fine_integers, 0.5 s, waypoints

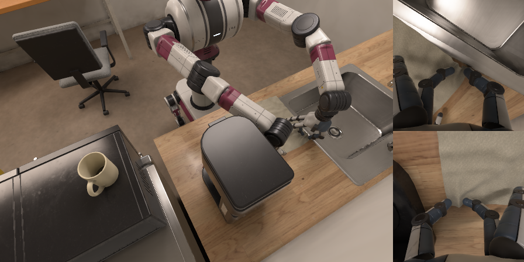R 710 -83 928, 0 0 -100, 0 100 0, 21, tips 0 -23 145, 23 100 132, 0 16 146, -23 98 132. L 708 164 928, 0 0 -100, 90 43 1, 16, tips 0 19 144, 23 -99 132, 0 -15 146, -23 -98 133. Camera 886 -437 1723, -47 20 -86, 46 88 -5
71034,-8261,92824,23,31394,50,2071,0,-2256,14478,2303,9965,13186,0,1584,14595,-2303,9835,13234,70758,16432,92786,16689,26595,85,1636,0,1921,14381,2303,-9948,13195,0,-1484,14593,-2303,-9819,13314

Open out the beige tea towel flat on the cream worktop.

68123,-6695,100336,-2118,31311,43,3631,0,-2777,14490,2303,10306,12954,0,2643,14619,-2303,10231,12868,68393,16311,100441,18001,25784,-12,4147,0,3241,14449,2303,-10298,12940,0,-3046,14639,-2303,-10313,12828
